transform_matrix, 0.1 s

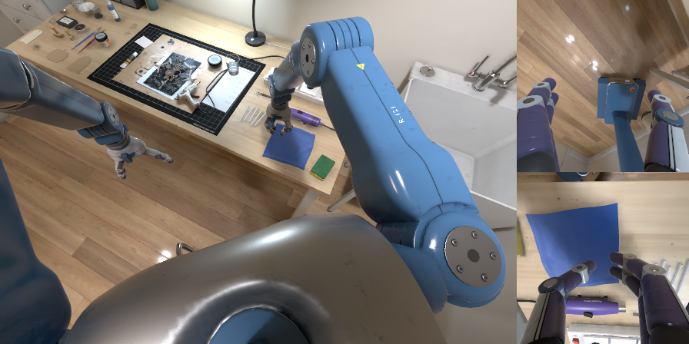R 607 -261 850, -4 -3 -100, 67 75 -5, 19, tips 0 -19 146, 12 17 147, -12 17 147. L 546 225 950, 0 0 -100, 0 -100 0, 126, tips 0 75 145, 12 -74 147, -12 -74 147. Camera 140 -19 1584, 39 -14 -91, -31 -95 1
right matrix: -0.745 0.665 -0.043 0.607 0.667 0.745 -0.026 -0.261 0.015 -0.048 -0.999 0.850; gripper: 0.019; thumb: 0.000 -0.019 0.146; index: 0.012 0.017 0.147; middle: -0.012 0.017 0.147
left matrix: 1.000 0.000 -0.001 0.546 0.000 -1.000 -0.001 0.225 -0.001 0.001 -1.000 0.950; gripper: 0.126; thumb: 0.000 0.075 0.145; index: 0.012 -0.074 0.147; middle: -0.012 -0.074 0.147

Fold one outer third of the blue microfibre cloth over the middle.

right matrix: -0.768 0.639 -0.035 0.615 0.640 0.768 -0.037 -0.245 0.003 -0.051 -0.999 0.833; gripper: 0.020; index: 0.012 0.018 0.147; middle: -0.012 0.018 0.147
left matrix: 1.000 0.000 0.000 0.546 0.000 -1.000 -0.001 0.225 0.000 0.001 -1.000 0.950
